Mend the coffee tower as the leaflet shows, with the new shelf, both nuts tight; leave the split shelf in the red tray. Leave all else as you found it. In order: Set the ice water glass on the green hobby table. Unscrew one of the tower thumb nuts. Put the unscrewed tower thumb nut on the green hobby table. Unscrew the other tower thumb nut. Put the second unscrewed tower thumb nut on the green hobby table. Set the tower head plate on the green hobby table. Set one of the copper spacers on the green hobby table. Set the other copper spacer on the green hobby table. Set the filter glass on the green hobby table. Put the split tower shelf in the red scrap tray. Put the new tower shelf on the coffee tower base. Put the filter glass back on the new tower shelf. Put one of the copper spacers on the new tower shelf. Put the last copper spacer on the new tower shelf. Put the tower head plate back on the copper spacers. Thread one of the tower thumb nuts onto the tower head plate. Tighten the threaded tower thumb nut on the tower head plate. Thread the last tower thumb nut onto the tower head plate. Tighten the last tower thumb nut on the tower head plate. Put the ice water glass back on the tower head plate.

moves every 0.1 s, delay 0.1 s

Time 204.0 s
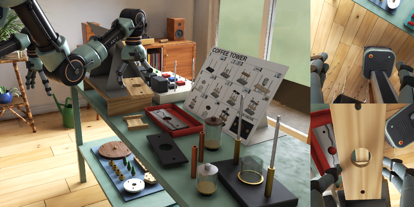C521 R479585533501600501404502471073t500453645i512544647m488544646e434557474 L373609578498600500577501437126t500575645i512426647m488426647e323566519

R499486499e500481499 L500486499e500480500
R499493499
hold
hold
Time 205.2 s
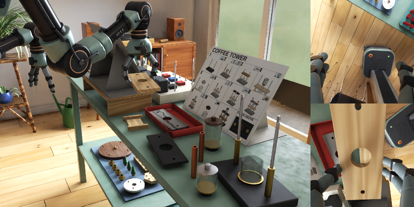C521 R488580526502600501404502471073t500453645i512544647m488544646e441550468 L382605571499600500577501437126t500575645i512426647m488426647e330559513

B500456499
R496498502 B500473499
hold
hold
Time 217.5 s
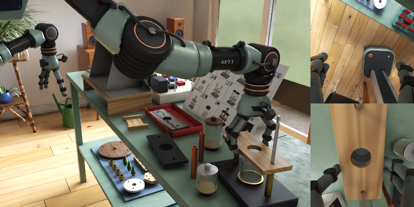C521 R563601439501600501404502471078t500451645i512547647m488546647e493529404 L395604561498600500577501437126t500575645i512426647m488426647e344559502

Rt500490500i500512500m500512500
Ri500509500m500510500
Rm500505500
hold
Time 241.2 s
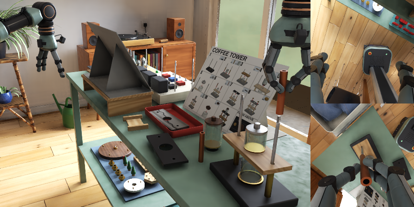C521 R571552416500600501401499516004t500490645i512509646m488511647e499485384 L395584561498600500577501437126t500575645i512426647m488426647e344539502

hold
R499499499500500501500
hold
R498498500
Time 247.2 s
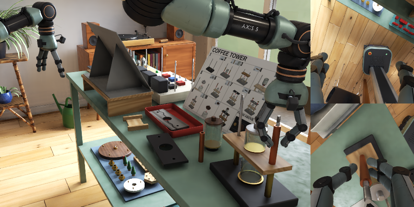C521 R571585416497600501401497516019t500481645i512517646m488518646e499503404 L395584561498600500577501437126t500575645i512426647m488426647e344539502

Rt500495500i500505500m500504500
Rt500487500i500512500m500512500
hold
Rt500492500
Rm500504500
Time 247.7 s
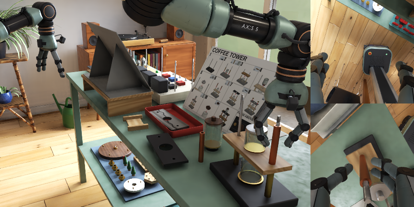C521 R571585416497600501401497516039t500471646i512527646m488527647e499503404 L395584561498600500577502437126t500575645i512426647m488426647e344539502

hold
R498496500t500498500i500503500m500502500
R498486500m500502500
R498476499t500498500i500503500m500503500
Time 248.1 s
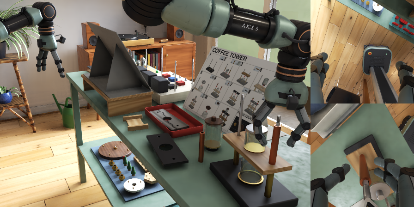C521 R571584416497600501401497516046t500468646i512531646m488531646e499503403 L395584561498600500577501437126t500575645i512426647m488426647e344539502

R498469499m500502500
R498466500500500499500
R499464501500500497500
R498466502499500496500
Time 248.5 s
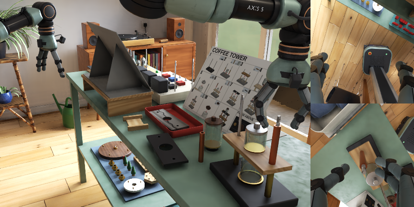C521 R571571416498600501401498516049t500466645i512533646m488533646e498499395 L395584561498600500577501437126t500575645i512426647m488426647e344539502

R497478502
hold
R498498501501500500500
hold
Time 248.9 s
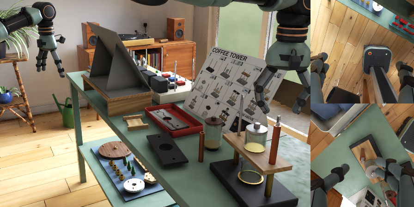C521 R571564417501600500401501516050t500466645i512533646m488533646e498493388 L395584561498600500577501437126t500575645i512426647m488426647e344539502

hold
R494496507500498500500
R489493516500495500500
R483490526500492500500
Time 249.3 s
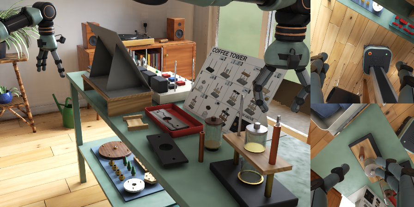C521 R570564419501600501401501514050t500466645i512533646m488533646e498493388 L395584561498600500577502437126t500575645i512426647m488426647e344539502

R478489533500490500500
R474493536500489500500
R471498538500488500500
R471501538500488500500
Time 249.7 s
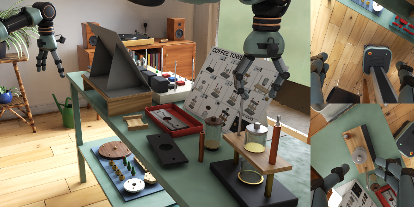C521 R560561432502600500400502499050t500466645i512533646m488533646e496493386 L395584561498600500577502437126t500575645i512426647m488426647e344539502

R471502541501488500500
R470503540501488500500
R469506539500488501500
R474517532500492501500
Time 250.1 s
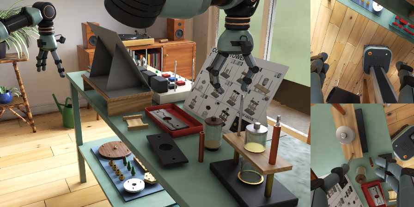C521 R548562449502600501402502482050t500466645i512533646m488533646e493502390 L395584561498600500577502436126t500575645i512426647m488426647e344539502

R480530526500495500500
R484538523500496500500
R486540522500497500500
R488540520500497500500
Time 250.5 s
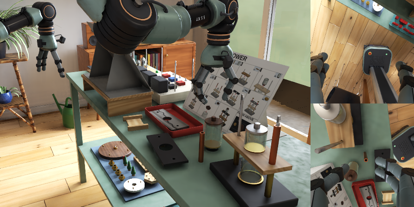C521 R540576460501600501404501474050t500466645i512533646m488533646e486516401 L395584561498600500577502436126t500575645i512426647m488426647e344539502

R490539515
R492537509500499499500
R493535505
R495534503
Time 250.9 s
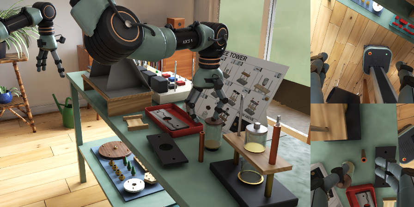C521 R536593466501600501404501471050t500466645i512533646m488533646e479525412 L395584561498600500577501436126t500575645i512426647m488426647e344539502

R496532503
R498527503
R500522502
R499519501
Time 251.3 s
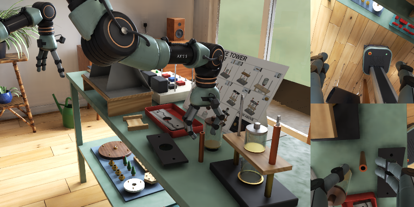C521 R535606467501600501404501472050t500466645i512533646m488533646e476527418 L395584561498600500577501437126t500575645i512426647m488426647e344539502

R498517499
R498513500
R499507500
R499504499
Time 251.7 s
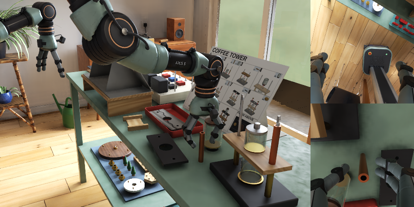C521 R535613467501600501404501472050t500466645i512533646m488533646e476528422 L395584561498600500577501437126t500575645i512426647m488426647e344539502

R500502499
R500501499
hold
R499499500
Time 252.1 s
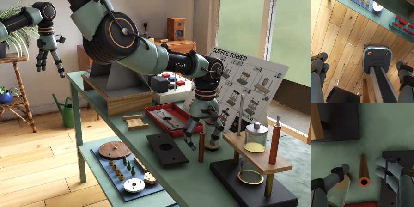C521 R535614467501600501404501471050t500466645i512533646m488533646e476528423 L395584561498600500577501437126t500575645i512426647m488426647e344539502

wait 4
R500499499
hold
hold
hold
R499498500t500505500i500496500m500495500
R498497500
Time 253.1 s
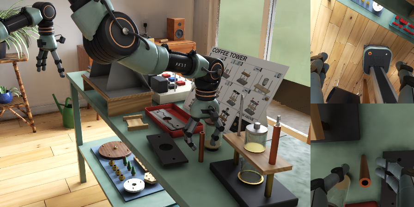C521 R536614467501600501404501472050t500466645i512533646m488533646e476528423 L395584561498600500577501437126t500575645i512426647m488426647e344539502

Rt500505500i500496500m500495500
Rt500505500i500496500m500495500
Rt500505500i500496500m500495500
Rt500505500i500496500m500495500
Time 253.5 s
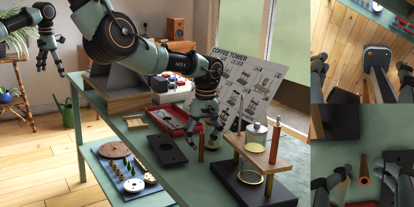C521 R535614467501600501404501472039t500472646i512529646m488527646e476528423 L395584561498600500577501437126t500575645i512426647m488426647e344539502

Rt500505500i500496500m500495500
Rt500505500i500496500m500495500
Rt500505500i500496500m500495500
Rt500505500i500496500m500495500
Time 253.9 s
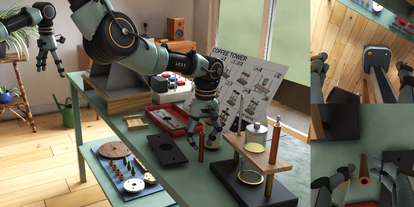C521 R535614467501600501404501472028t500478645i512524646m488521646e476528423 L395584561498600500577501437126t500575645i512426647m488426647e344539502

Rt500505500i500496500m500495500
Rt500505500i500496500m500495500
Rt500505500i500496500m500495500
Rt500505500i500496500m500495500
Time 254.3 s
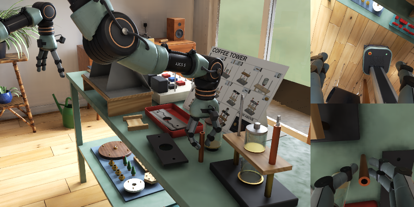C521 R535614467501600501404501472016t500484645i512519646m488516646e476528423 L395584561498600500577501437126t500575645i512426647m488426647e344539502

Rt500505500i500496500m500495500
Rt500503500i500496501m500495500
Rt500499500i500496501m500501500
Rt500503498i500499499m500498499
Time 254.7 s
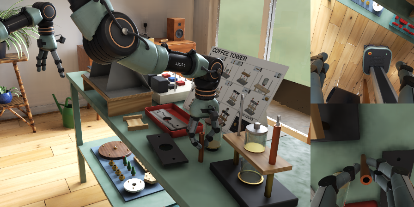C521 R535614467501600501404501472007t500489646i512515647m488511647e476528423 L395584561498600500577501437126t500575645i512426647m488426647e344539502

Rt500509497i500496498m500495498
Rt500513495i500494497m500492497
Rt500509497i500494498m500494498
Ri500492497m500494498
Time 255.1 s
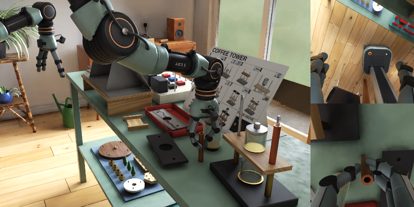C521 R535614467501600501404501472004t500491645i512515647m488509646e476528423 L395584561498600500577501437126t500575645i512426647m488426647e344539502

hold
hold
hold
R499497500
R499494500
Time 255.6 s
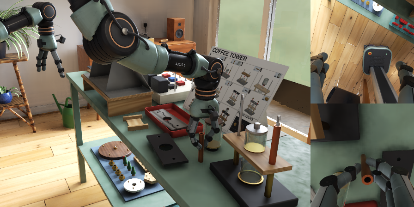C521 R535614467501600501404501472004t500491645i512515646m488509646e476528423 L395584561498600500577501437126t500575645i512426647m488426647e344539502

R499488499
R499481499
R499471498
R500461498t500509496i500491497
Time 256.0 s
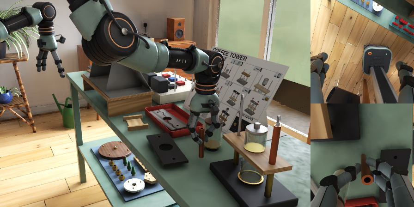C521 R536608467501600501404501472004t500491645i512515646m488509646e476528421 L395584561498600500577501437126t500575645i512426647m488426647e344539502

R502456498t500510495i500490496m500493497
R503456499t500511495i500489496m500492497
R503456498
R503456497t500511495
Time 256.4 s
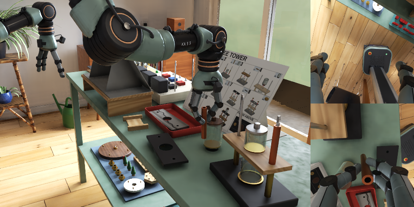C521 R537590466502600501404502472003t500492645i512515646m488508646e478525413 L395584561498600500577501437126t500575645i512426647m488426647e344539502

R506457495i500488495m500495498
R509456494
R511454493i500487495m500501500
R512454493
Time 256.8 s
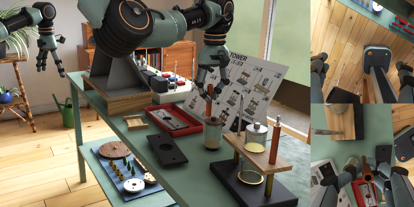C521 R540572464501600501404502472000t500493645i512515647m488504644e484520408 L395584561498600500577501437126t500575645i512426647m488426647e344539502

R515458492500500501500
R518464490500500502500
R521471487500500502500
R521477486500500503500i500486494
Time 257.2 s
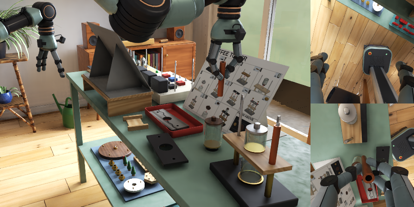C521 R548556461500600501404500472000t500493645i512515647m488504644e493511405 L395584561498600500577501437126t500575645i512426647m488426647e344539502

R520482487
R519486489499500501500
R515493490
R512499491
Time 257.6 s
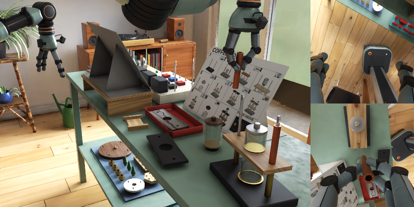C521 R557549456497600500404497472000t500493645i512515647m488504644e498505407 L395584561498600500577502437126t500575645i512426647m488426647e344539502

R506503494500500500500
R501503497
R498502499
R498501500
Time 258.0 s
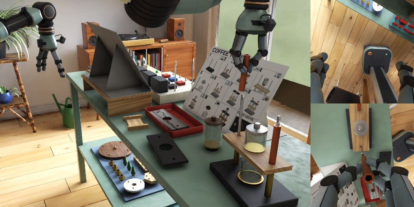C521 R560551454496600500404496472000t500493645i512515647m488504644e499504408 L395584561498600500577502437126t500575645i512426647m488426647e344539502

hold
Ri500485493m500501501
hold
hold
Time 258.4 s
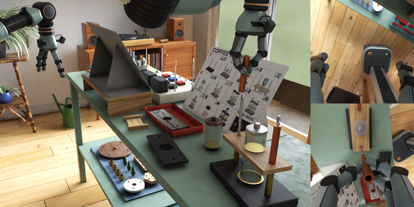C521 R560552454496600500404497472000t500493645i512515646m488505645e499505408 L395584561498600500577501437126t500575645i512426647m488426647e344539502

R498499499i500486494
R498499499499500499500
R499499500498500499500
R499500501497500499500
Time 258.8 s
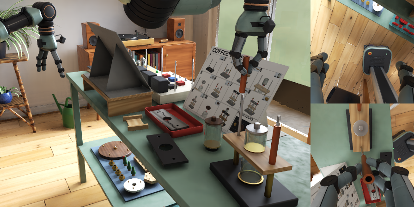C521 R560552453497600499404497472000t500493645i512515646m488505645e499505408 L395584561498600500577502437126t500575645i512426647m488426647e344539502

R498500501497500499500
R498499500497500498500
R498499500497500498500
R498500500497500499500
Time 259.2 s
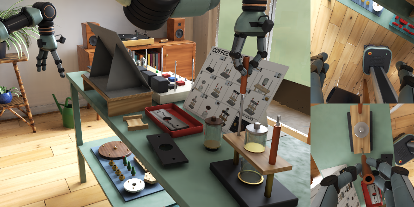C521 R560552454499600495404498472000t500493645i512515646m488505645e498506410 L395584561498600500577501437126t500575645i512426647m488426647e344539502

R499499500498500499500
R499498500498500499500
Ri500485493m500502501
hold
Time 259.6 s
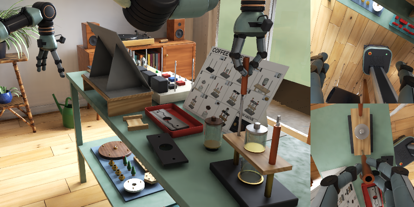C521 R560553454500600492404498472000t500493645i512515646m488505645e498507412 L395584561498600500577502437126t500575645i512426647m488426647e344539502

hold
R498498500
hold
R497498500
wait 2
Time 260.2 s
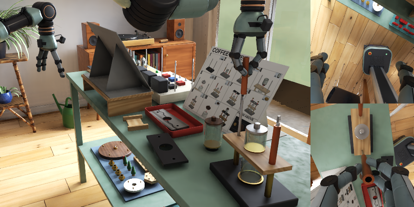C521 R560553454500600492404498472000t500493645i512515646m488505645e498507412 L395584561498600500577501437126t500575645i512426647m488426647e344539502

hold
R498498500
R499498500501500500500
hold
R499498500502500500500
hold
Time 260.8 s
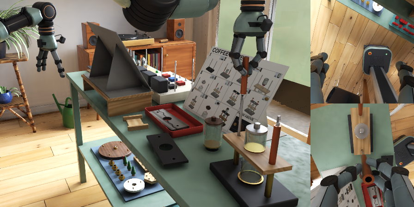C521 R560553454500600493404498472000t500493645i512515646m488505645e498507412 L395584561498600500577501437126t500575645i512426647m488426647e344539502

R499498500502500501500
hold
hold
hold
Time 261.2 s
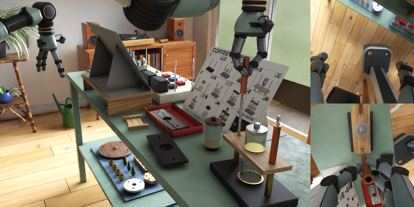C521 R560553454499600495404498472000t500493645i512515646m488505645e498506411 L395584561498600500577501437126t500575645i512426647m488426647e344539502

R498498500
hold
R497499500
hold
R498500500
R499501500
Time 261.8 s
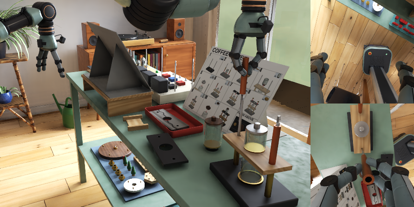C521 R560553454499600495404498472000t500493645i512515646m488505645e498506411 L395584561498600500577502437126t500575645i512426647m488426647e344539502

R499502500
R498502500i500486494
R498502500
R498501499
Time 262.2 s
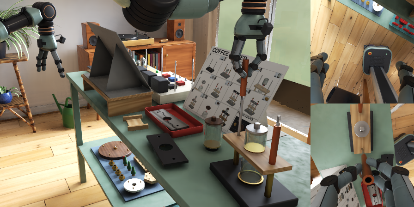C521 R560554454499600495404498472000t500493645i512515646m488505645e498507412 L395584561498600500577502437126t500575645i512426647m488426647e344539502

R498502499
R498502499
R498501500
hold
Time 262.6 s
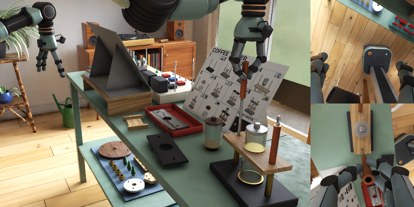C521 R560556454499600495404498472000t500493645i512515646m488505645e498507412 L395584561498600500577501437126t500575645i512426647m488426647e344539502

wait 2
R498500500
R498503500
R498507500
R498509500
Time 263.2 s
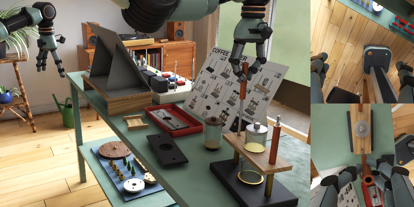C521 R560557454499600495404498472000t500493645i512515646m488505645e497508412 L395584561498600500577502437126t500575645i512426647m488426647e344539502

R498510499
R498510499
R498512499
R499515499
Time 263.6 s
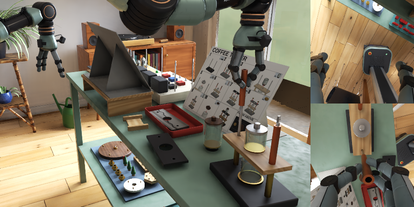C521 R560562454499600495404497472000t500493645i512515646m488505645e496509413 L395584561498600500577502437126t500575645i512426647m488426647e344539502

R499517499
R498517499
R497517500
R497517501
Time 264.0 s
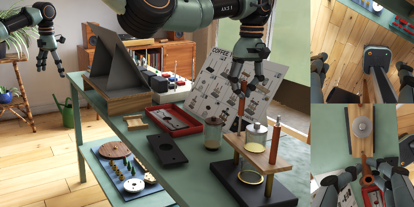C521 R560569454499600495404497472000t500493645i512515646m488505645e495511414 L395584561498600500577502437126t500575645i512426647m488426647e344539502

R498518500
R499518500
R498517500
R498515500
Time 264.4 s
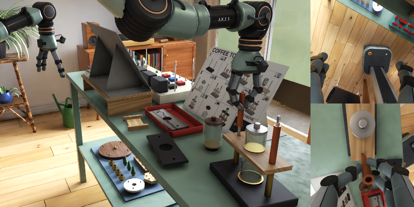C521 R560578454499600495404497472000t500493645i512515646m488505645e494513417 L395584561498600500577502437126t500575645i512426647m488426647e344539502

R498510500
R498505501
R499504500
R499503500
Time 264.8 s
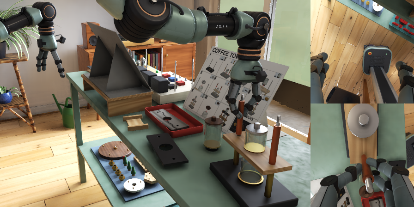C521 R560583454499600495404497472000t500493645i512515646m488505645e493514419 L395584561498600500577502436126t500575645i512426647m488426647e344539502

R499502500
hold
hold
R499500500t500507497i500489496
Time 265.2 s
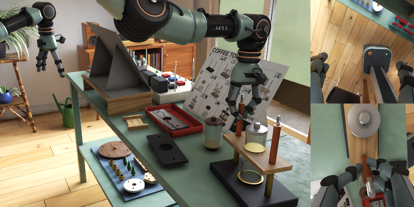C521 R560585454499600495404498472000t500493644i512515646m488505645e493514420 L395584561498600500577501436126t500575645i512426647m488426647e344539502

Rt500502499i500496499m500501500
Rt500499500i500501500
Rt500498500i500502500m500502500
Rt500497500i500503500m500504501
Rt500496500i500503500m500506501
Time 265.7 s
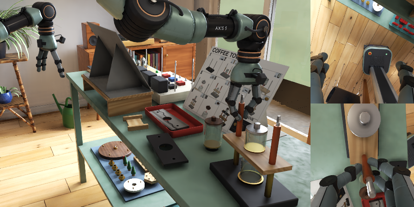C521 R560585454499600495404498472004t500491645i512519646m488505645e493514420 L395584561498600500577501437126t500575645i512426647m488426647e344539502

Rt500491500i500506500m500512501
Rt500492501i500506500m500514501
Rm500513501
Rt500497501i500499500m500506501
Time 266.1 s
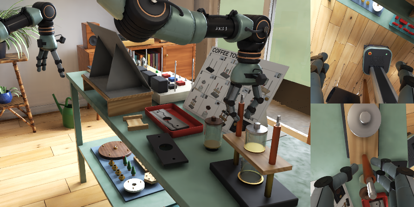C521 R560585454499600495404498472021t500483645i512525646m488517646e493514420 L395584561498600500577501437126t500575645i512426647m488426647e344539502

R498498500t500493500i500502500m500505500
Rt500485500i500510500m500511500
Rt500485500m500512500
Ri500506500m500509500
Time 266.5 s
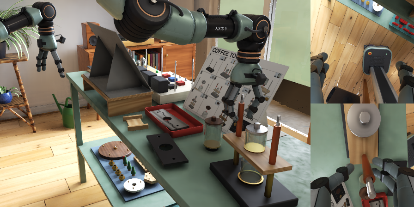C521 R560585454499600495404498472039t500473646i512530647m488527646e493514420 L395584561498600500577501437126t500575645i512426647m488426647e344539502

hold
hold
R498496500t500499500m500501500
R498485500
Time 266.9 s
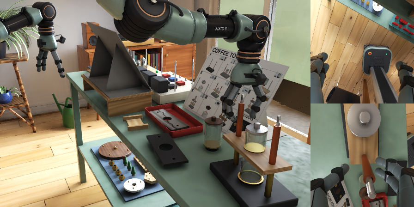C521 R560585454499600495404498472051t500466646i512534647m488533646e493514420 L395584561498600500577501437126t500575645i512426647m488426647e344539502

R498473499t500499500i500501500m500501500
R497466498501500499500t500499500
R496464499502500499500
R495464499504500499500
